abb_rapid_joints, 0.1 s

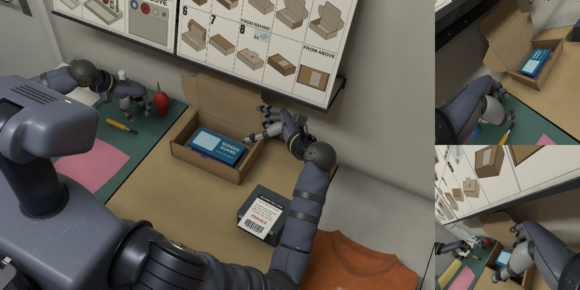R joints 30 25 -6 95 82 -70 32, 581 -125 230, -16 91 -37, 99 17 0, 71, tips 15 -12 123, 16 105 124, 6 43 75, -10 40 66, -22 39 60. L joints 44 58 -46 109 68 -59 13, 539 222 127, 0 -14 -99, -87 50 -6, 16, tips 15 -25 124, 15 -68 125, 7 -43 74, -10 -40 66, -21 -39 60. Torso joints 689. Base. Camera -189 -482 1135, 56 34 -76, 50 -87 -2
T_ROB_R: MoveAbsJ [30.3,24.8,-6.5,95.2,81.8,-69.5,31.9], vmax, fine, tool0;
T_ROB_R: g_MoveTo 71.1;
T_ROB_R: Set_thumb [15.0,-11.9,122.8];
T_ROB_R: Set_index [15.6,105.3,123.9];
T_ROB_R: Set_middle [6.3,43.2,74.7];
T_ROB_R: Set_ring [-10.0,39.9,66.5];
T_ROB_R: Set_little [-21.6,39.3,60.0];
T_ROB_L: MoveAbsJ [44.4,58.1,-46.2,109.2,68.0,-58.5,13.1], vmax, fine, tool0;
T_ROB_L: g_MoveTo 15.6;
T_ROB_L: Set_thumb [14.9,-25.0,124.2];
T_ROB_L: Set_index [15.4,-68.0,125.5];
T_ROB_L: Set_middle [6.6,-43.3,74.0];
T_ROB_L: Set_ring [-9.9,-40.3,66.3];
T_ROB_L: Set_little [-21.1,-39.3,59.6];
Set_torso [689.4];
Set_base [0.0,0.0,0.0];

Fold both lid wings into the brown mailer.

T_ROB_R: MoveAbsJ [30.5,24.3,-6.0,95.0,80.7,-68.1,32.9], vmax, fine, tool0;
T_ROB_R: g_MoveTo 62.6;
T_ROB_R: Set_thumb [15.0,-2.9,125.3];
T_ROB_R: Set_index [15.6,101.3,125.4];
T_ROB_R: Set_middle [6.3,43.2,73.7];
T_ROB_R: Set_ring [-10.1,40.4,66.2];
T_ROB_R: Set_little [-21.3,39.4,60.3];
T_ROB_L: g_MoveTo 15.7;
T_ROB_L: Set_thumb [15.0,-24.8,124.2];
T_ROB_L: Set_index [15.3,-68.1,125.5];
T_ROB_L: Set_middle [6.5,-43.4,73.5];
T_ROB_L: Set_ring [-9.9,-40.2,65.8];
T_ROB_L: Set_little [-20.9,-39.3,59.7];
Set_base [0.1,0.0,0.0];
